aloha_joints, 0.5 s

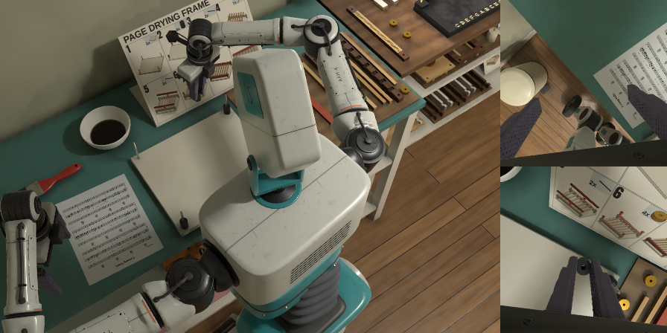R joints 104 30 -105 78 -82 77 34, 588 -172 151, 17 4 -99, 22 -98 0, 20. L joints 94 83 -74 115 99 -108 84, 353 405 214, 0 0 -100, 77 -64 0, 128. Torso joints 342. Base. Camera -356 416 1438, 42 -35 -84, -66 -75 -2
[1.641, 1.452, -1.286, 2.012, 1.735, -1.885, 1.467, 1.00, 1.809, 0.527, -1.828, 1.357, -1.437, 1.341, 0.591, 0.15, 0.342, 0.000, 0.000, 0.000]

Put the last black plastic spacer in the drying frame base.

[1.641, 1.453, -1.286, 2.012, 1.736, -1.884, 1.465, 1.00, 1.765, 0.197, -1.777, 1.141, -1.427, 1.354, 0.613, 0.08, 0.342, 0.000, 0.000, 0.000]
